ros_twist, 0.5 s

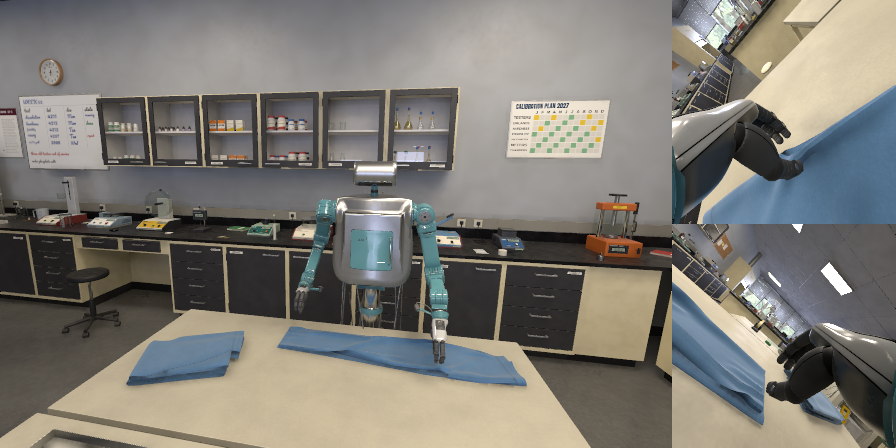R 198 -332 93, 65 0 -76, 76 0 65, 32, tips 15 23 124, 21 70 125, 4 70 125. L 422 283 70, 0 0 -100, -100 -6 0, 40, tips 15 -19 124, 21 -74 126, 4 -75 125. Base. Camera 1576 92 778, -97 -18 -18, -18 98 1

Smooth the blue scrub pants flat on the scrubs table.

right_twist: {linear: {x: 0.000, y: 0.000, z: 0.000}, angular: {x: 0.00, y: 0.00, z: 0.00}}
right_gripper: {position: 0.032}
right_thumb: {thumb_x: 0.000, thumb_y: 0.000, thumb_z: 0.000}
right_index: {index_x: 0.000, index_y: 0.000, index_z: 0.000}
right_middle: {middle_x: 0.000, middle_y: 0.000, middle_z: 0.000}
left_twist: {linear: {x: -0.016, y: 0.069, z: 0.001}, angular: {x: 0.00, y: 0.00, z: 0.55}}
left_gripper: {position: 0.040}
left_thumb: {thumb_x: 0.000, thumb_y: 0.000, thumb_z: 0.000}
left_index: {index_x: 0.000, index_y: 0.000, index_z: 0.000}
left_middle: {middle_x: 0.000, middle_y: 0.000, middle_z: 0.000}
cmd_vel: {linear: {x: 0.000, y: 0.000}, angular: {z: 0.000}}
